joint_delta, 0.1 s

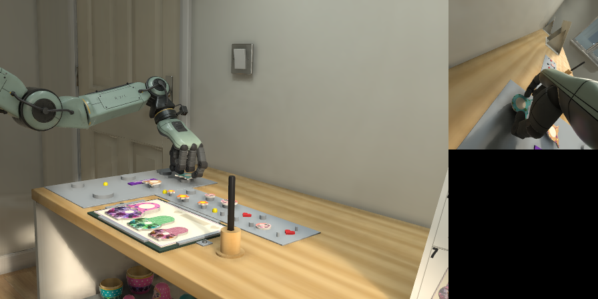R joints 19 51 51 -38 -98 81, 705 -347 815, 0 0 -100, -29 -96 0, 24, tips 23 26 129, 22 85 130, 8 52 78, -14 50 70. Torso joints 525. Camera -414 -1090 1140, 86 48 -18, 49 -87 3

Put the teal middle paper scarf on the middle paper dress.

R501497517499489490485t500507498i501493498m500501498r500501498
